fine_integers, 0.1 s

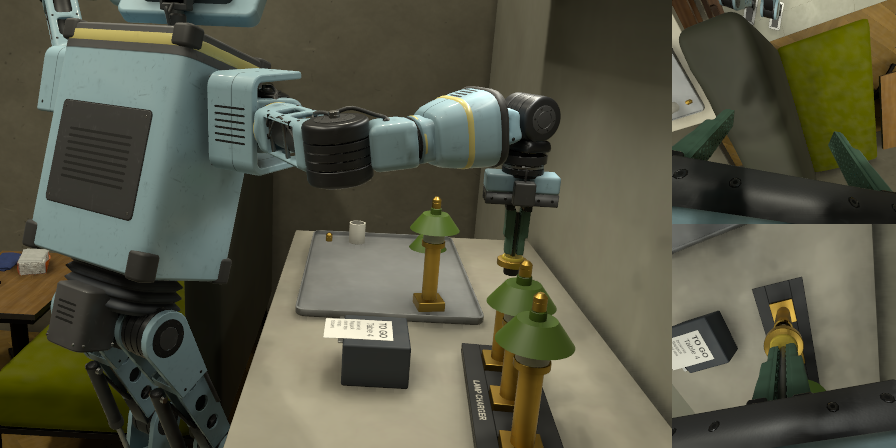R 86 -725 1052, 0 0 -100, 44 -90 0, 7. L 353 249 1213, 0 0 -100, 0 100 0, 110. Base. Camera -955 -1035 1382, 81 51 -28, 54 -84 4
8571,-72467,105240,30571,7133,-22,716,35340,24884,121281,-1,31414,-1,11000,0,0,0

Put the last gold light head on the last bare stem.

8572,-72467,104640,30572,7141,-21,0,35354,24899,121253,-1,31413,0,11000,2,3,0
